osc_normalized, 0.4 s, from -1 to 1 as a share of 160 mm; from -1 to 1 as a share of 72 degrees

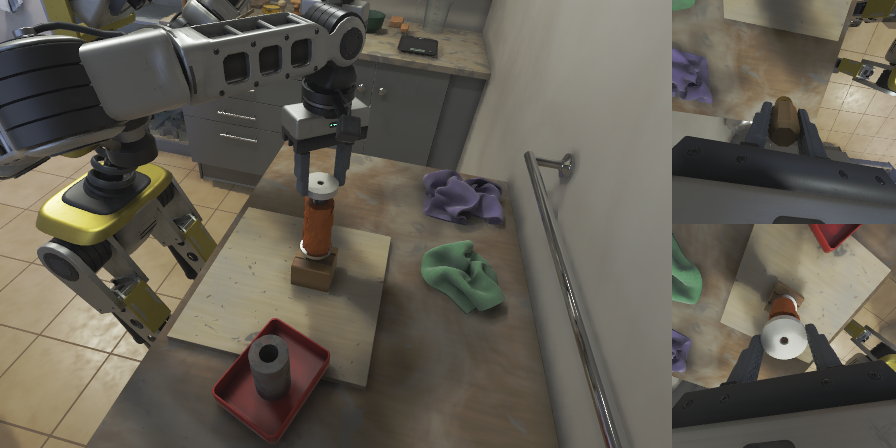R 457 -80 226, 0 0 -100, -67 -74 0, 54. L 386 170 298, 0 0 -100, -100 -2 0, 31. Base. Camera 594 -552 572, -17 73 -66, 95 29 8

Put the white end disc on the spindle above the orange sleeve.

[-0.002, 0.003, -0.060, 0.000, 0.000, 0.000, 0.21, 0.000, 0.000, 0.000, 0.000, 0.000, 0.000, 0.60, 0.000, 0.000, 0.000]
